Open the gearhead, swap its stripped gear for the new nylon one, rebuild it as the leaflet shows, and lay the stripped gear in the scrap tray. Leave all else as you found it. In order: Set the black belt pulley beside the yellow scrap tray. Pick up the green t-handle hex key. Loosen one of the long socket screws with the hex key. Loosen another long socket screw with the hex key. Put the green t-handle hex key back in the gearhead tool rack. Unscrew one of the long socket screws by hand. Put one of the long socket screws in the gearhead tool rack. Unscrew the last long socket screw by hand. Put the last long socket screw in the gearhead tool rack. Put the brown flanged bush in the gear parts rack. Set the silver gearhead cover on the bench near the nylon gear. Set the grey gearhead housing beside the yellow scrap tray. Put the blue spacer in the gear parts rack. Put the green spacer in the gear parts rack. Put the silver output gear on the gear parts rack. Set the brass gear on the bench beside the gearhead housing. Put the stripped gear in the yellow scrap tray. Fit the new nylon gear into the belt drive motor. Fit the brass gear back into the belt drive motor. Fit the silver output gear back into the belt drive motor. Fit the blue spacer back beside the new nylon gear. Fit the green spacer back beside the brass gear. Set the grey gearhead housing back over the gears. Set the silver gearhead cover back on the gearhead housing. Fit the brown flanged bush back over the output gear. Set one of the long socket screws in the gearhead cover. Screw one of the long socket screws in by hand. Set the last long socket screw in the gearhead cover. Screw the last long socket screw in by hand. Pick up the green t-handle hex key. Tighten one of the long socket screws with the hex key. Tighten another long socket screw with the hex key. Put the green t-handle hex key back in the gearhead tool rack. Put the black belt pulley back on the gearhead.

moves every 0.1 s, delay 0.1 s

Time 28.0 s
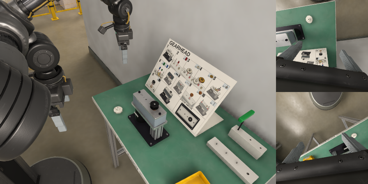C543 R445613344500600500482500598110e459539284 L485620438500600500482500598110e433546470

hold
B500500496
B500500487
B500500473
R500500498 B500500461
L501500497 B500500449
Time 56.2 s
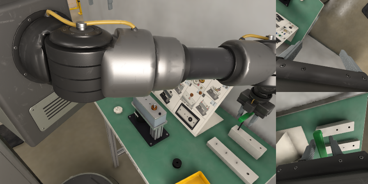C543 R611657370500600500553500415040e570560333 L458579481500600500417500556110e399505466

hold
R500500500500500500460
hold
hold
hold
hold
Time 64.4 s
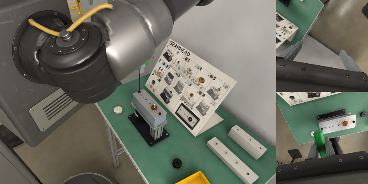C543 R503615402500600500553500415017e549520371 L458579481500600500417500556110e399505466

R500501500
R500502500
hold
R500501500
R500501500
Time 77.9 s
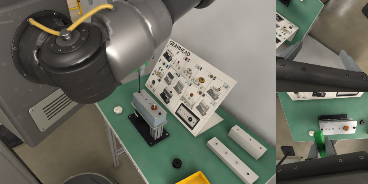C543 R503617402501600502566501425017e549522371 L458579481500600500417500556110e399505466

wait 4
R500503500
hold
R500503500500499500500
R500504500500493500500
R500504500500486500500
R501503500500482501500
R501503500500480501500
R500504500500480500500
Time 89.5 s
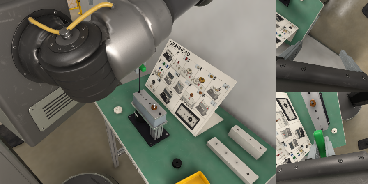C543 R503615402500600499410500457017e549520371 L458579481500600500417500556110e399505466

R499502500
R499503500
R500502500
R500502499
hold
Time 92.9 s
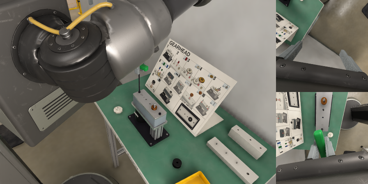C543 R503616402501600499435500424017e548521372 L458579481500600500417500556110e399505466

R500502500500490500500
R500502500500490500500
R500501500500491500500
R500501500500491500500
R501502500500491501500
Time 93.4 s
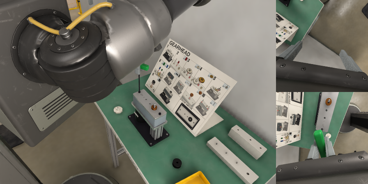C543 R503616402502600499447500415017e548521373 L458579481500600500417500556110e399505466

R500502500500491500500
R500501500500491500500
R500501499501491500500
R500502500500491500500
R500502500500491500500
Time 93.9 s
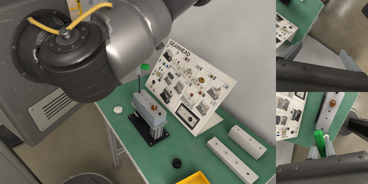C543 R503616402501600500461500408017e548521372 L458579481500600500417500556110e399505466

R500502500500491500500
R500501500500491500500
R500501500500491500500
R500502500500491500500
R500502500500491500500
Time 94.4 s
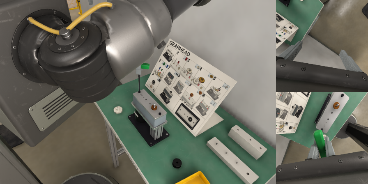C543 R503616402502600500475500403017e548521372 L458579481500600500417500556110e399505466

R500501500500491500500
R500501500500491500500
R500502500500491500500
R500502500500491500500
R500502500500491500500
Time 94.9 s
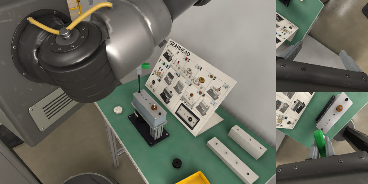C543 R503616402502600500490500400017e548521372 L458579481500600500417500556110e399505466

R500501500500491500500
R502501500500491501500
R502502500500491501500
R500502500500491500500
R500502500500491499500
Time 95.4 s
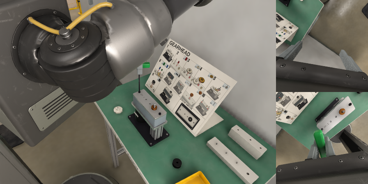C543 R503616402501600500505500400017e549521372 L458579481500600500417500556110e399505466

R500501500500491499500
R501501500500491500500
R501502500500491500500
R501502500500491500500
R501501500500491500500
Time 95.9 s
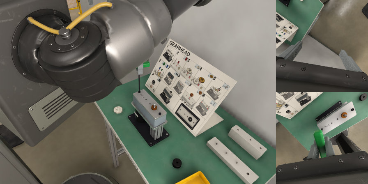C543 R503616402501600500521500402017e548521372 L458579481500600500417500556110e399505466

R501501500500491500500
R500502500500491499500
R500502500500491499500
R500501500500491499500
R501501500500491500500
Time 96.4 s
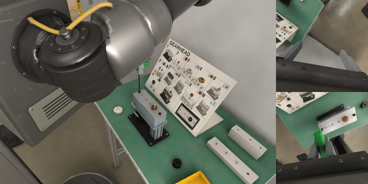C543 R503616402501600500535500407017e548521372 L458579481500600500417500556110e399505466

R501502500500491500500
R501502500500491500500
R501501500500491500500
R501501500500491500500
R501502500500491500500
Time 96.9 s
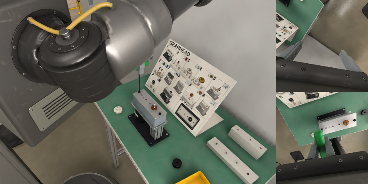C543 R503616402501600501549500413017e548521372 L458579481500600500417500556110e399505466

R500502500500491499500
R500501500500491499500
R500501500500491499500
R501502500500493500500
R501502500500496500500
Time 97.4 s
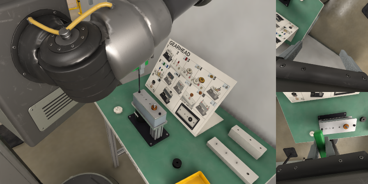C543 R503616402501600501562500422017e548521372 L458579481500600500417500556110e399505466

hold
hold
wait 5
R500501500
hold
R500502500
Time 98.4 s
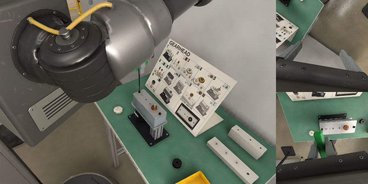C543 R503616402501600501565500424017e548521372 L458579481500600500417500556110e399505466

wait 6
R501503500
hold
R501503500500495500500
R501504500500484500500
R501504500500475500500
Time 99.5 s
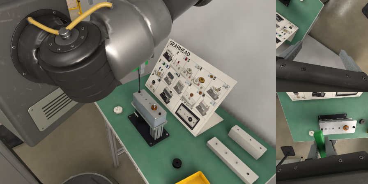C543 R503616402501600501566500425017e548521372 L458579481500600500417500556110e399505466

R501503500500470500500
R501503500500469500500
R501504500500469500500
R500504500500469499500
R500503500500469499500
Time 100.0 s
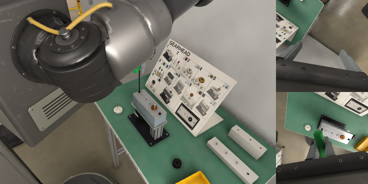C543 R503616402500600501594500465017e549521371 L458579481500600500417500556110e399505466

R501503500500468500500
R501503500500468500500
R501504500500468500500
R501504500500469500500
R501503500500469500500
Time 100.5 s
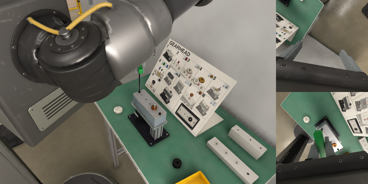C543 R503616402500600501598499517017e549520371 L458579481500600500417500556110e399505466

R501503500500469500500
R501504500500468500500
R501504500500468500500
R501503500500469500500
R499503500500469499500
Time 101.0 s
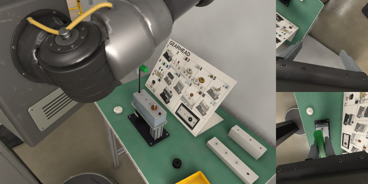C543 R503616402499600501576500565017e549521371 L458579481500600500417500556110e399505466

R499503500500469499500
R501504500500468500500
R502504500500468501500
R500503500500468500500
R500503500500469500500
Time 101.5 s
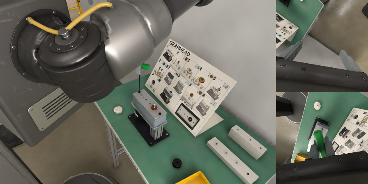C543 R503616402499600501532500595017e549520371 L458579481500600500417500556110e399505466

R501503500500469500500
R501504500500468500500
R501504500500469500500
R501503500500468500500
R501503500500469500500
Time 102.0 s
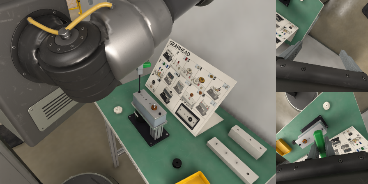C543 R503616402499600501479499598017e549520371 L458579481500600500417500556110e399505466

R499501500500474499500
R499499500
R500499500500498500500
R500499500500504500500
R500499500500504500500
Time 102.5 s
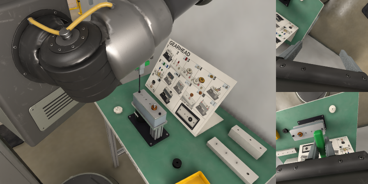C543 R503616402499600500449499586017e549520371 L458579481500600500417500556110e399505466

R500497500
R500496500500501500500
hold
R499498500
hold
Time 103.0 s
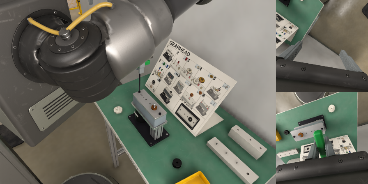C543 R503615402499600500452499588017e549519371 L458579481500600500417500556110e399504466

R500499499
hold
hold
hold
hold
hold
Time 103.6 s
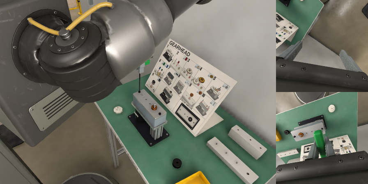C543 R503615402499600500452500588017e549519371 L458579481500600500417500556110e399505466

hold
R500500501499501500500
R500500501499514500500
R500500500500530500500
R500500500500540500500
R500500500500543500500
R500500501500544500500
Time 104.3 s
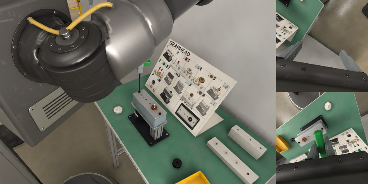C543 R503615402499600500484500599017e549520371 L458579481500600500417500556110e399505466

R500499499501544500500e501500499
R500499500500544500500e501499499
R500500500500544500500e500500499
R499500500500544500500
R500499500500543500500
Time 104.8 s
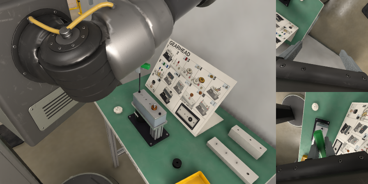C543 R503615402499600500556500583017e550521370 L458579481500600500417500556110e399505466

R500499500500544500500
R500500499500544500500
R500500500500544500500
R500500500500544500500e498497502
R500500500500544500500e494488503
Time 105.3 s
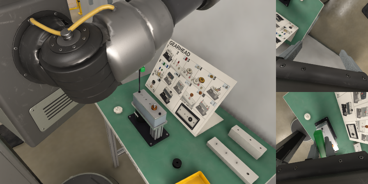C543 R503615402499600501598500522017e550523370 L458579481500600500417500556110e399505466

R500499500500544500500e494488502
R500500499500544500500e497495501
R500499499500544500500
R500499499500544500500
R500500499500544500500
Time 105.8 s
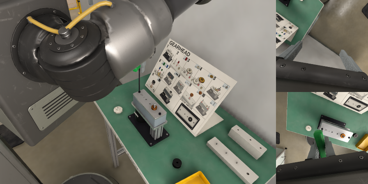C543 R503615402500600501586500448017e549519371 L458579481500600500417500556110e399504467

R500500500500544500500
R500500500500544500500
R500500501499544500500e498500501
R499500499500543500500
R500499499500544500500
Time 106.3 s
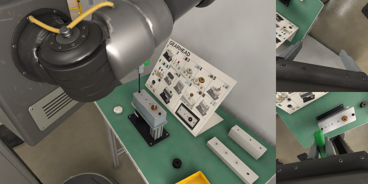C543 R503615402501600500526500403017e549521371 L458579481500600500417500556110e399505467

R500499499500544500500e499499501
R500500501499544500500e495490502
R499500500500543500500e495490502
R500499500500530500500
R500499500500514500500
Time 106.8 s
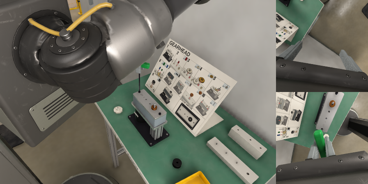C543 R503615402501600499453500412017e548519372 L458579481500600500417500556110e399505466

R500500500
hold
hold
hold
hold
R500501500
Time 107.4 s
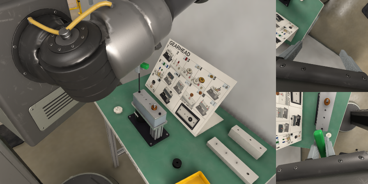C543 R503614402501600499442500418017e548519372 L458579481500600500417500556110e399504467

R500502500
R500502500
R500502500
R500502500
R500502499
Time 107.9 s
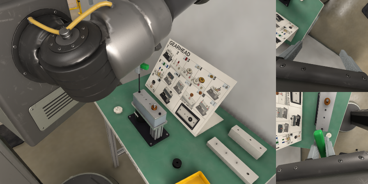C543 R503616402501600499442500418017e548519372 L458579481500600500417500556110e399504467

R500502499
R500502499
R500502500
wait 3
R500503500
hold
hold
R500504500500496500500
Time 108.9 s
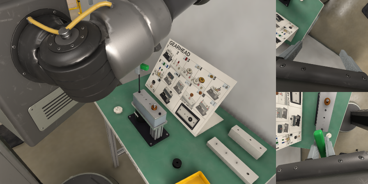C543 R503616402501600499442500418017e548520372 L458579481500600500417500556110e399504467

R500504500500485500500
R500503500500475500500
R501503500500470501500
R501503500500469501500
R500504500500469500500
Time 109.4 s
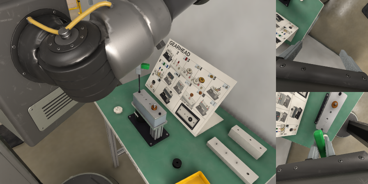C543 R503616402501600499473500404017e548520372 L458579481500600500417500556110e399504467

R500504500500469500500
R500503500500468500500
R500503500500469500500
R500503500500469500500
R501504500500469501500
